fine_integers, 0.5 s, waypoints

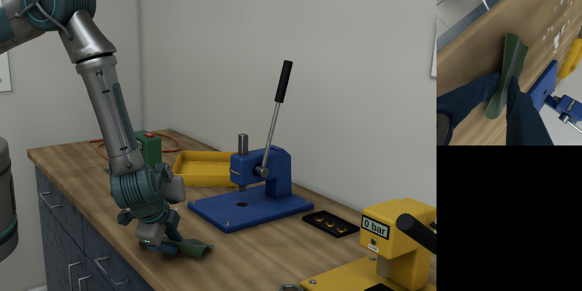R 452 -352 908, 53 38 -75, 61 44 66, 18. Camera -44 -1303 1439, 52 81 -27, 84 -54 0
45247,-35156,90803,12177,23827,8901,1763

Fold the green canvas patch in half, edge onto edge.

45049,-35165,92212,13417,26103,4982,3821
